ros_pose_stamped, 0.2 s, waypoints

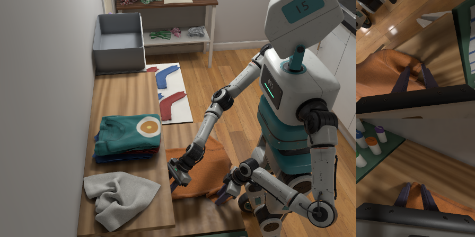R 631 149 789, 63 23 -75, 34 -94 0, 36. L 372 198 783, 35 -15 -93, 42 91 1, 39. Base. Camera 683 1021 2006, -11 -74 -66, -99 15 0
right_pose: {position: {x: 0.6314, y: 0.1493, z: 0.7888}, orientation: {x: -0.920, y: -0.162, z: -0.352, w: 0.062}}
right_gripper: {position: 0.0356}
left_pose: {position: {x: 0.3721, y: 0.1984, z: 0.7829}, orientation: {x: 0.213, y: 0.958, z: -0.039, w: 0.189}}
left_gripper: {position: 0.0387}
base: {forward: 0.0000, left: 0.0000, turn_left: 0.000}

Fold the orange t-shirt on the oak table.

right_pose: {position: {x: 0.6314, y: 0.1493, z: 0.7858}, orientation: {x: -0.918, y: -0.163, z: -0.357, w: 0.062}}
left_pose: {position: {x: 0.3721, y: 0.1984, z: 0.7788}, orientation: {x: 0.213, y: 0.958, z: -0.039, w: 0.189}}
base: {forward: 0.0003, left: 0.0000, turn_left: 0.000}
